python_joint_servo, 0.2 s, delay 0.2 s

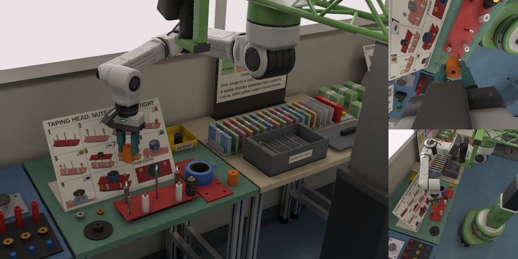R joints 2 85 -101 111 -98 82 -17, 563 321 227, 0 0 -100, -80 -61 0, 34. Torso joints 564. Base. Camera -572 830 931, 74 -49 -46, -54 -84 4
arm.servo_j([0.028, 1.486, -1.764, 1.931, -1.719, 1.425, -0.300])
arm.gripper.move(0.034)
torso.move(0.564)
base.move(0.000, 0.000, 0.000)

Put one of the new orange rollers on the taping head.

arm.servo_j([-0.096, 1.369, -1.849, 1.875, -1.851, 1.374, -0.195])
arm.gripper.move(0.000)
torso.move(0.563)
